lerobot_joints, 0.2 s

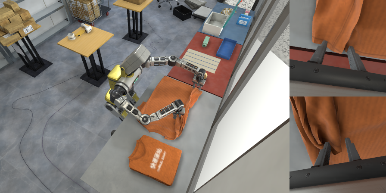R joints 74 13 -64 70 -109 98 126, 533 -39 47, 2 14 -99, -96 -26 -6, 36. L joints 92 34 -99 41 -83 84 -91, 603 356 35, 3 0 -100, -99 14 -3, 50. Torso joints 284. Base. Camera 622 -901 1391, -26 55 -80, 90 43 1
{"right_j1.pos": 74.4, "right_j2.pos": 13.2, "right_j3.pos": -64.0, "right_j4.pos": 70.2, "right_j5.pos": -108.6, "right_j6.pos": 97.9, "right_j7.pos": 126.2, "right_grip.pos": 33, "left_j1.pos": 91.6, "left_j2.pos": 33.6, "left_j3.pos": -98.6, "left_j4.pos": 40.6, "left_j5.pos": -83.2, "left_j6.pos": 84.3, "left_j7.pos": -91.2, "left_grip.pos": 46, "t1.pos": 283.6, "forward.pos": 0.0, "left.pos": 0.0, "turn_left.pos": 0.0}

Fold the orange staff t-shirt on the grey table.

{"right_j1.pos": 73.5, "right_j2.pos": 13.4, "right_j3.pos": -64.4, "right_j4.pos": 70.3, "right_j5.pos": -109.1, "right_j6.pos": 96.8, "right_j7.pos": 126.0, "right_grip.pos": 33, "left_j1.pos": 90.6, "left_j2.pos": 33.2, "left_j3.pos": -98.5, "left_j4.pos": 39.8, "left_j5.pos": -83.3, "left_j6.pos": 83.4, "left_j7.pos": -91.6, "left_grip.pos": 46, "t1.pos": 283.6, "forward.pos": -0.2, "left.pos": 0.0, "turn_left.pos": 0.0}
